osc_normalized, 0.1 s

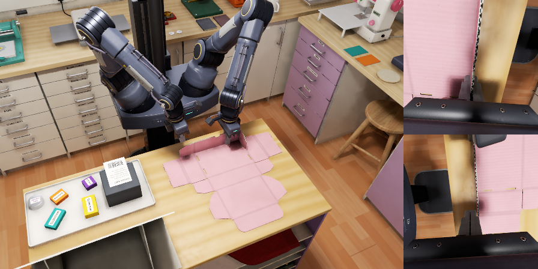R 374 -50 88, 0 17 -99, 100 0 0, 0. L 395 138 18, 3 0 -100, -100 1 -3, 3. Base. Camera 1211 -355 1051, -62 29 -73, 40 92 2

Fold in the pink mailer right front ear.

[0.056, -0.012, -0.056, 0.000, 0.000, 0.000, 0.91, 0.000, 0.000, 0.000, 0.000, 0.000, 0.000, 0.99, 0.000, 0.000, 0.000]
